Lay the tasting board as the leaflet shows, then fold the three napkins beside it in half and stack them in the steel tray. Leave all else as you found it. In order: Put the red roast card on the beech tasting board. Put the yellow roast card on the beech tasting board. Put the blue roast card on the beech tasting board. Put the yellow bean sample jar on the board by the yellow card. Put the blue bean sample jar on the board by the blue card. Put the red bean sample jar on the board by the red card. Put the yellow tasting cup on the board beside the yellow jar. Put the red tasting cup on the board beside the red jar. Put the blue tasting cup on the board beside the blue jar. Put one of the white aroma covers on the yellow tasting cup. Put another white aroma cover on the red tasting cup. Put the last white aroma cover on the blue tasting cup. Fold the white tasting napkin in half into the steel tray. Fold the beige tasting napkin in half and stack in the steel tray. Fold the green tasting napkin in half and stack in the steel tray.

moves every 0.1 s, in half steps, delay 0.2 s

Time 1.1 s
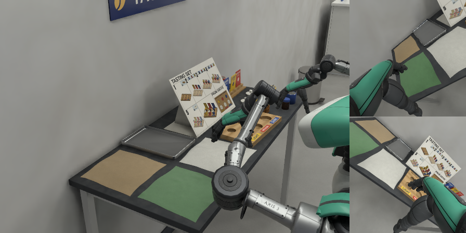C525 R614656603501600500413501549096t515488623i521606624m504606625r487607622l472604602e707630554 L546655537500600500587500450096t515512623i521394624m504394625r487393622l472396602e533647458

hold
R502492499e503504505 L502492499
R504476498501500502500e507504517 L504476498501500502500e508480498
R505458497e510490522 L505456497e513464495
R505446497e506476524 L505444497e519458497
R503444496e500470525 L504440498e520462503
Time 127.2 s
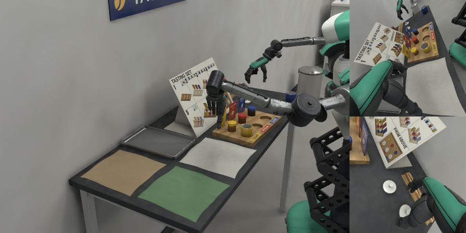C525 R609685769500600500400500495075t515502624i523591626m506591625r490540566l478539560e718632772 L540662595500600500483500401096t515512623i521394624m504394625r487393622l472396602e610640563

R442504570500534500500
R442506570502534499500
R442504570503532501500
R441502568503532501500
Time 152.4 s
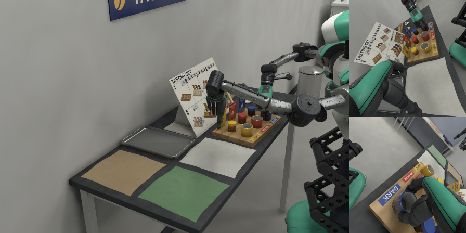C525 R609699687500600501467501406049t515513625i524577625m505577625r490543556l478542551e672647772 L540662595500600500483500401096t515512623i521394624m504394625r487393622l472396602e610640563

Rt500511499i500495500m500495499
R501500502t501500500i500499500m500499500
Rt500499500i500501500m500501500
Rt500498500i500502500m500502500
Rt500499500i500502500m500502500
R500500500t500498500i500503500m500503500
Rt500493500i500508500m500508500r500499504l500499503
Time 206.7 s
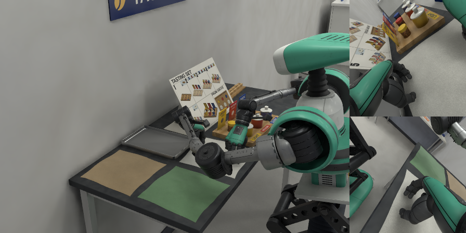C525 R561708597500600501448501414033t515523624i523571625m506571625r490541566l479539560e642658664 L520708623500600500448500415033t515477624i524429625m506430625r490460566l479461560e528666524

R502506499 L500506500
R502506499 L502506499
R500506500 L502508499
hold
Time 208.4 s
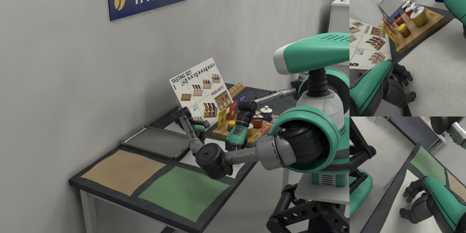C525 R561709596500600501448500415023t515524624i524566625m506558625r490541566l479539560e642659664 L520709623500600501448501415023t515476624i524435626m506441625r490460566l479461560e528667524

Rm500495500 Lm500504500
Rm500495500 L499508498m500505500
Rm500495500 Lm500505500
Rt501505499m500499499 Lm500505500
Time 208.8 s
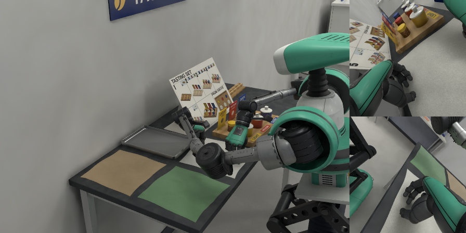C525 R561709596500600501448500415021t514524625i524567625m506553626r490541566l479539560e642659664 L520709623500600501448501415021t515476624i524434626m506446625r490460566l479461560e528667524

Rt501510499i500497500m500497498r500500499l500500499 Lm500505500
Rt501513497i499495499m500496497r500500497l500500497 Lt500497500i499502500m500500499
Rt501513497m500496498l501500497 Lt500492499i499505499m500502498r500500499l500500498
Rt501508498i499493499m500496499r500500497 L498508496t501487497i499507498m500503497r500500497l501500497
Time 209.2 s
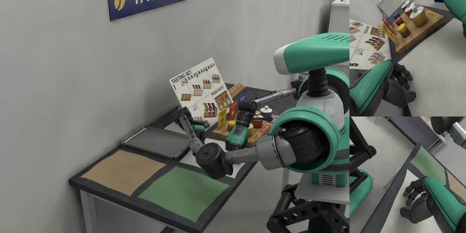C525 R561709596500600501448500415016t515528624i524567625m506550624r490541565l479539559e642659664 L520709623500600501448501415018t515476624i524435626m506451626r490460566l479461560e528667524

Rr500500497l501501497 Lt501488497m500504498
Rt499496502i501502500m500500502r500500503l500500503 Li499507498r500500497l501499497
Rt499497503m500500502 Lt499506502i500499500m500496502r500500499l500500499
Rt499499502 Lt499503503m500499503r500500503l500500503
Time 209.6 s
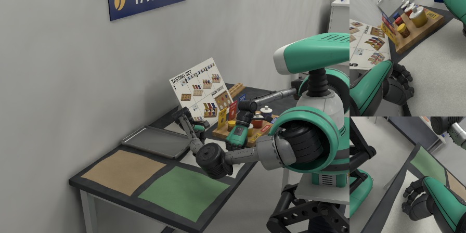C525 R561709596500600500448500415004t516537622i523565625m506546624r490541562l479539556e642659664 L520709623500600501448501415004t516464622i523437625m506454623r490460563l479461557e528667524

Rt500503501 Lt499501502
Rt500505500 Lt500497501i500498501m500502501
Ri500501500 Lt499495500m500499500
R498506501t500506500 Lt500495500m500499500
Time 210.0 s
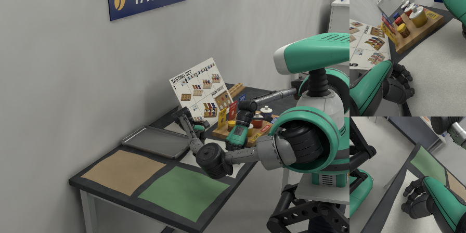C525 R561709596500600501448500415006t515536625i524567625m506547625r490541566l479539560e642658664 L520709623500600501447501415008t515467624i523436625m506452625r490460566l479461559e528667524

Rt500506500 Lt500494500
Rt500505498i499499500m500498499 Lt500493500
Rt501515494i499493499m499494496r500500498l500501498 Lt500493500
R498506501t502526488i498488497m498489493r500500497l500500497 Lt499491499
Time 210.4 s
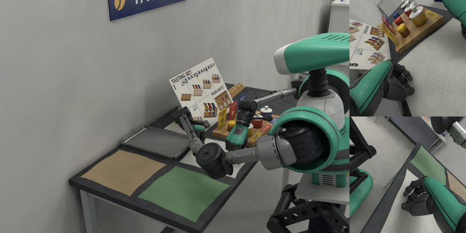C525 R561709597500600501448501415005t516538626i524568625m506547626r490541566l479539560e642658664 L520709623500600500448500415006t515464625i523434626m506451625r490460566l479461560e528667524

R498500501500500500500t503532484i498486496m498486491l501500497 L498502501t499491499
Rt502526487r500500497l501500497 Lt499492498i500502499m500501499
Rt501518490m499492495r500500497 Lt500491496i500504499m500504498r500500499l500500499
Rt501516491m499495497l500500498 Lt500486495i500508498m499508497r500500497l500500497
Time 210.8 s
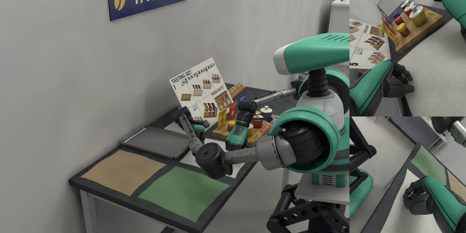C525 R561709597500600501448501415000t518552620i523561624m505539621r490541563l479539557e642659664 L519709622500600500448500415002t516459626i523435626m506451626r490460566l479461560e528666524

Rr500500497l500500498 Lt500485495i499507499m499508497l501500497
Rm500500498l500500498 Lt500485495i499506499m499508496r500500497
Rr500501497l500501498 L500500500t501478490i499508497m499512493r500500497l501499498
R500498500t501513492i499492497m500501498 L500498500t500480491i499508497m499510494r500500498l500500498
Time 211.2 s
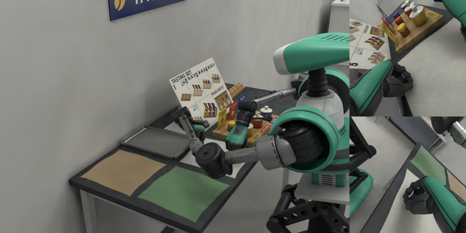C525 R561709597500600501448501415000t518553620i523561624m505538620r490540560l479539554e642658664 L520709623500600500447500415000t517452624i523441624m506453625r490460563l479461557e528666524

R500494500498500501500t499497500i500500499m501513504r500500502l501500502 L500492500502500499500t499498498i500499499m500495499r500500501l501500500
R499492503496500502500t498473505i501510501m501527506r500500504l500499503 L500488500504500498500t498523503i500488501m501472504l500501502
R499490503495500503500t498467506i501515502m501536507r500499504l500499503 L500490500505500497500t498537503i501483501m500468505l500501503
R498492501t497468505 L502494499t498533503i500485501m501471503r500500502
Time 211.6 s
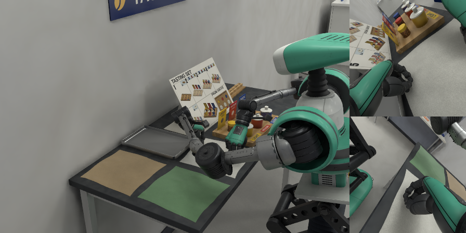C525 R561708597500600500448500415000t518553619i523563624m505543620r490541559l479540554e642658664 L519708623500600501447501415000t517448622i524439624m505457621r490460562l479460556e528666524

Rt499481501m500515501r500500502l500500502 L500496500t499519500r500500502l500500502
Ri500502500r500500502 L500498500r500500502
Rr500500502 Lt500502499
Rr500500502l501500502 Lm500499500
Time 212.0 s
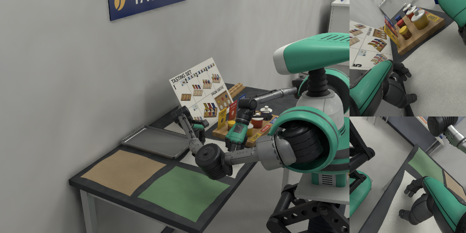C525 R561707597499600498448498415043t515519625i524577626m506576626r490540563l478539557e643658664 L520707623501600503447503415044t515482625i524423625m506424625r490460565l479461559e528667523

R500504500r500500502 L499502498r500500501
R500506500 L499506498
R502506499l500500501 L499508498
R502504499
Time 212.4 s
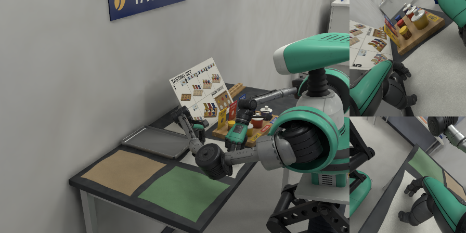C525 R561707597498600498448498415046t515516624i524577626m506577625r490540565l479539559e643658664 L520707623501600503447503415046t515483624i524423625m506423625r490460566l479461559e528667523

hold
L500500500
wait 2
R500502500
R500504500 L502504499
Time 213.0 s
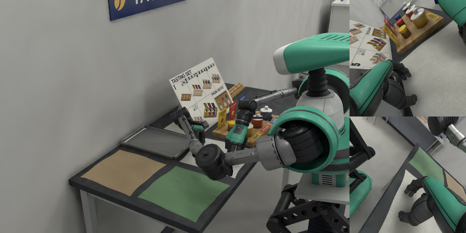C525 R561708597498600498448498415046t515516624i524577626m506577625r490540566l479539559e643658664 L519708623501600503447503415046t515483624i524423625m506423625r490460566l479461559e528667523

R502508499 L502508499
R502508499 L500510500
R500510500 L500510500
hold
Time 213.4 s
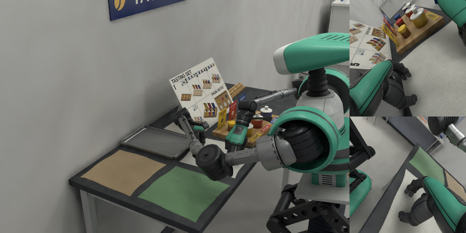C525 R561709597498600498448498415046t515516624i524577626m506577625r490540566l479539559e643658664 L520709623501600503447503415046t515483624i524423625m506423625r490460566l479461559e528667523

R500508500 L498510501
hold
hold
Lt500500501
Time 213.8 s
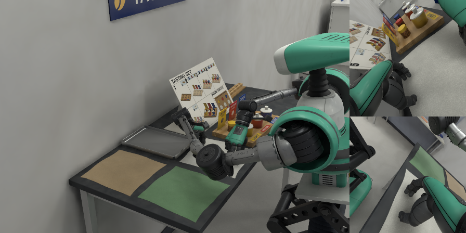C525 R561709597499600499448499415046t514516624i524577626m506577625r490540566l479539559e643658664 L520709623501600502447503415046t515484624i524423625m506423625r490460566l479461559e528667524

hold
Rt502501501
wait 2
Lt500501500
R500506500500500500500 L500510500500500500500
hold
R500508500499500498500t502500500 L500510500499500498500
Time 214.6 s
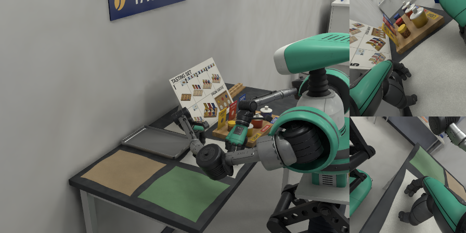C525 R561709597499600499448499415046t514516625i524577626m506577625r490540566l479539559e643658664 L520709623501600502447502415046t515483625i524423625m506423625r490460566l479461559e528667524

L499508498499500498500
R500506500
Rt503500500
hold
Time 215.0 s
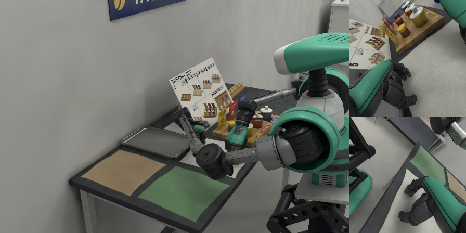C525 R561709597500600500448500415046t515517624i524577626m506577625r490540566l479539559e642659664 L520709623500600501448501415046t515483624i524423625m506423625r490460566l479461559e528667524

hold
R500506500 L500510500500500500500
R500506500502500499500 L500510500498500501500
R500508500 L500510500496500502500
R500508500502500499500
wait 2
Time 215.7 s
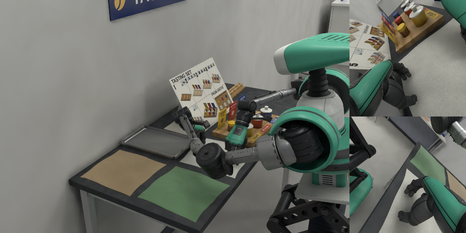C525 R561709597499600501448501414046t516516624i524577625m506577625r490540566l479539559e642659664 L520709623499600500448500415046t515484624i524423625m506423625r490460566l479461559e528667525

Rt501500500
Ri500501500m500501500
Rt500500501
Rm501502500
hold
Rt499505500i500496500m500496500 Lt500496500i500504500m500504500
Rt499506499i500495500 Lt500495500i500505500
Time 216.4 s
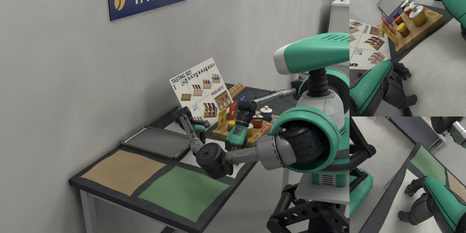C525 R561709597500600502448501414046t516517625i524577625m507578625r490540566l479539559e642659664 L520709623499600500448500415046t515484625i524423625m506423625r490460566l479461559e528667525

R501506502 Lm500505500
Rt499502499i500495500m500495500 Lt500494500i500505500m500505500
R501506502501500497500i500495500m500496500 Li500501500m500504500
Rt500498500i500495500
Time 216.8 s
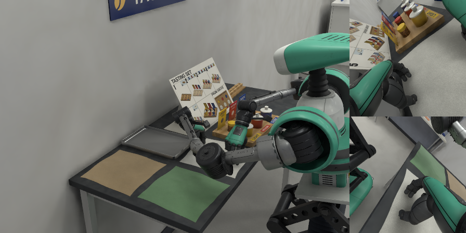C525 R561709597500600501448501415039t515521624i523576626m506573625r490540566l479539559e642659664 L520709623499600500448500415043t515483625i524423626m506427625r490460566l479461559e528667525

R502508504502500499500t500504500i500497500 Lt500494499i500504500
R502508504t502521496i499489498m500492498r500500498l500500498 Lt501478495i499512498m500508497r500499498l500500499
Rt503535489i499482496m499485495r500500497 Lt503464488i498520495m500515494r500500497l501500497
Rt504534486i498478494m499483493l501500497 Lt504465486i498523494m499517493
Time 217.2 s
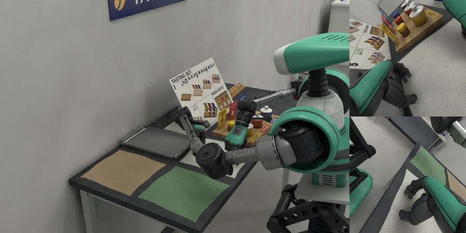C525 R561709597500600501448501415036t515521624i523575626m506570625r490540566l479539559e641659664 L520709623499600500448500415038t515480625i524423626m506431625r490460566l479461559e528667525

Rt499487503i501499500m500507502r500500502l500500502 Lt499513504i500502501m500493503r500500502l500500501
Ri501509503m501513505r500500502l500500502 Lr500500502
Ri502512504 L499504498t497528509i501489504m501485506
Rt498483505i501511503r500500501 Lt499512502i501489503l500500501
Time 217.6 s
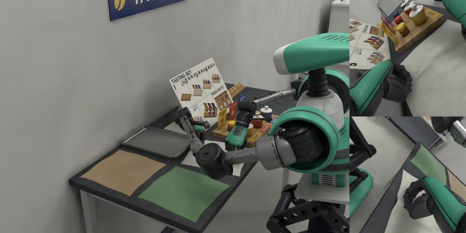C525 R561710597500600502448501415003t517543619i523561623m506561622r490540564l479539558e642659664 L520710623499600500448500415004t517458620i523438623m506439622r490460565l479461558e528667525

Rt498483504i501510502m500504501 Lt499509501i502490502
Rt498481504i501510502 Lt499508501i502490502m500496501
Rt499481503i501509501 Lt499507501i502490502m500496501
Rt499480503m500499500 Li501490502m500496501
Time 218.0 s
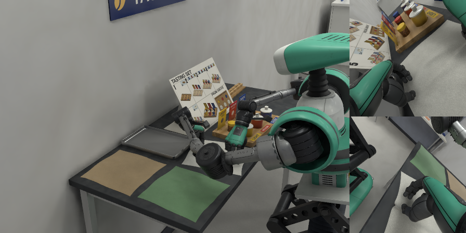C525 R561709596500600502448501415021t515533623i523568625m506570625r490540566l479539559e641659664 L519709622499600500448500415027t515475624i523434625m506432625r490460566l479461559e528667524

Rt500484501m500499500 Li501489501m500496501
Ri502508501 Lt500504500
Li501489501
Rt500499500i501506501
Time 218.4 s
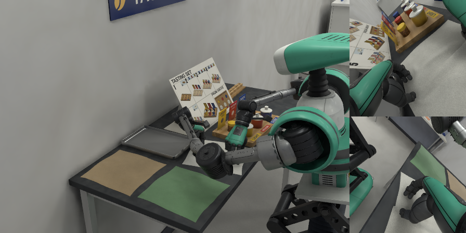C525 R561709597500600502448502415034t515521625i524571625m506570625r490540566l479539559e641659664 L519709623499600500448500415031t515477625i524431625m506431625r490460566l479461559e528667524

Rt500509500i501505501 Lt500502500
Rt500511499i501504501m500499500
Rt500511499
Rt501510499i501503501 Lt500500501
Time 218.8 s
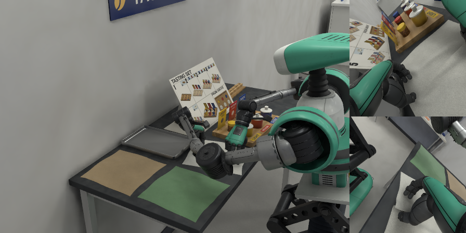C525 R561709597500600502448501415040t515516625i524572626m506570625r490540566l479539559e642659664 L519709623499600500448500415033t515478624i524430625m506431625r490460566l479461559e528667524

Rt501505500 Lt500499501i501492502
Rt500501500i500503501
Rt500499500i500502501 Lt500499500
Rt500498500 Lt500499500i501494501
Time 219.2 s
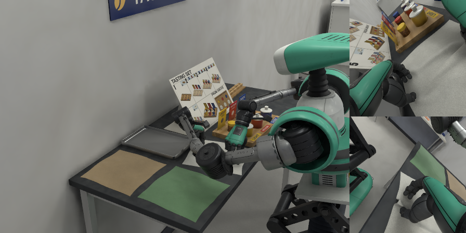C525 R561709597500600501448501415029t515526624i524571626m506569625r490540566l479539559e642659664 L519709622499600500448500415033t515478625i524429626m506430625r490460566l479461559e528667524

hold
Ri500502500 Lt500499500
Lt500498499m500499501
Li500494500
Ri500501500
Li500495500
Lt500501500m501499501
Rm500501500 L501508502
R499506503i501500500 L503502501i501497501
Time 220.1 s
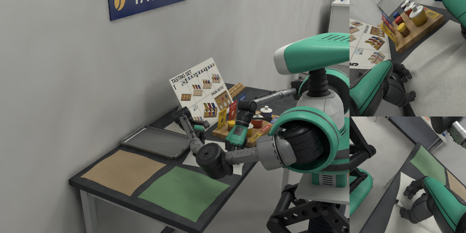C525 R561709597500600501448501415031t515524624i524571625m506569625r490540566l479539559e642659664 L519709623499600500448500415031t515475624i524428625m506431625r490460566l479461559e528667524

R498500501500500500500 L498500501500500500500
L498502501i500499500
Ri500499500 Li500501500m500499500
Ri499499500 Li500502500m499499500
Li500503500
R501500502t500504500i499496500m500496500 Li499504499
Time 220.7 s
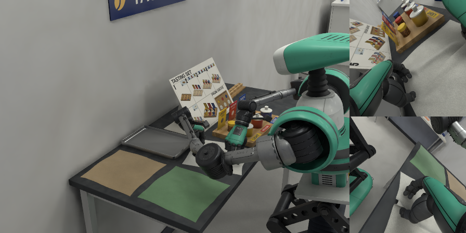C525 R561709597500600501448501415031t515524624i524570625m506570625r490540566l479539559e642659664 L519709623499600501448500415032t515476624i524427626m507430626r490460566l479461559e528667524

R502500504t500505500i500495500m500495500 Li499504499
R504500507i500495500m500495500 Li499504499
R504500507t500504500i500495500m500495500
R503500505t500504500i500495500m500495500 Li501500500
Rt500504500i500494500m500495500 Li500499500
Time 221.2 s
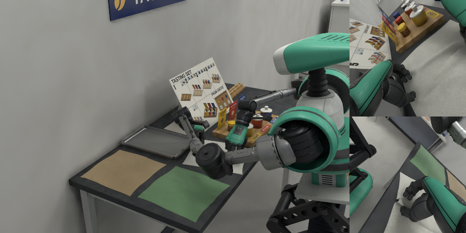C525 R561709598500600501448501415022t515529624i524566626m506565625r490540566l479539559e642658664 L519709623499600500448500415030t515476624i523431625m506430625r490460566l479461559e528667524

Rt500504500i500494500m500495500
Rt500504500i500494500m500495500
Rt500505500i500493500m500495500
Rt500505500i500493500m500495500
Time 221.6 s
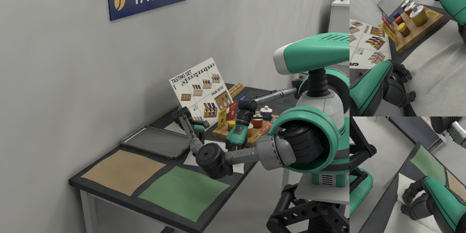C525 R561709598500600501448501415011t515533624i524560626m506559625r490540566l479539559e643658664 L519709623499600500448500415030t515476624i523431625m506430625r490460566l479461559e528667524

Rt500505500i500492499m500495500
R501502502t500505500i499491498m500494500 Lm499500500
Rt500505500i499492498m500494500
Rt500507499m500494499
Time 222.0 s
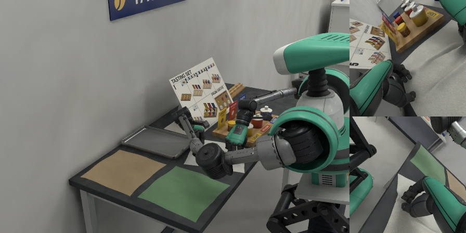C525 R561709598500600501448501415000t515538625i525553626m506553626r490540566l479539559e643658664 L519709623499600500448500415030t515476624i523430625m506430625r490460566l479461559e528667524

Rt500506498i499497499m500496498 Lm501500500
Rt501515495i497493498m499492496r500500498l500500499
Rt502524491i496489496m498488493r500500497l501500497
Rt502527489i496488495m498487492
Rm499487493r500500497l501501497 Lt500499500m499500500
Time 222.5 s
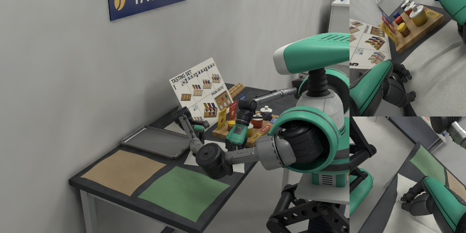C525 R561709598500600501448501415000t515538625i524550626m507551627r490540565l479539559e643658664 L519709623499600500448500415030t515476624i523430625m506430625r490460566l479461559e528667524

Rr500500497l501501497 Lt501485500i498485500m498488500
Li497483501m498487501
Rr499500497l500500498 Li498483500m498487501
Rl500500498 Li499489500m499486500
